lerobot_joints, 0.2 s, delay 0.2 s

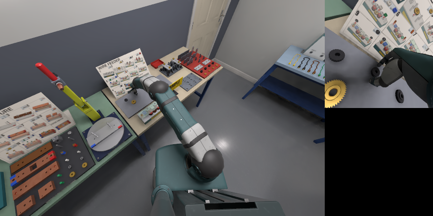R joints -32 70 58 15 0, 688 407 33, 0 0 -100, 85 53 0, 27, tips 16 18 124, 15 76 126, 6 43 71. Torso joints 716. Base. Head -2 57. Camera 10 171 804, 54 -1 -84, -3 -100 0
{"j1.pos": -31.8, "j2.pos": 70.2, "j3.pos": 57.6, "j4.pos": 15.4, "j5.pos": 0.1, "grip.pos": 28, "thumb_x.pos": 15.5, "thumb_y.pos": 17.8, "thumb_z.pos": 124.3, "index_x.pos": 15.0, "index_y.pos": 76.0, "index_z.pos": 125.7, "middle_x.pos": 6.2, "middle_y.pos": 42.9, "middle_z.pos": 71.1, "t1.pos": 715.5, "forward.pos": 0.0, "left.pos": 0.0, "turn_left.pos": 0.0, "pan.pos": -1.5, "tilt.pos": 57.3}

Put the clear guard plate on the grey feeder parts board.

{"j1.pos": -31.8, "j2.pos": 69.8, "j3.pos": 57.8, "j4.pos": 15.5, "j5.pos": 0.1, "grip.pos": 28, "thumb_x.pos": 15.5, "thumb_y.pos": 18.4, "thumb_z.pos": 124.3, "index_x.pos": 15.1, "index_y.pos": 76.4, "index_z.pos": 125.0, "middle_x.pos": 5.9, "middle_y.pos": 43.2, "middle_z.pos": 73.2, "t1.pos": 715.6, "forward.pos": -0.1, "left.pos": 0.0, "turn_left.pos": 0.0, "pan.pos": -1.5, "tilt.pos": 57.3}
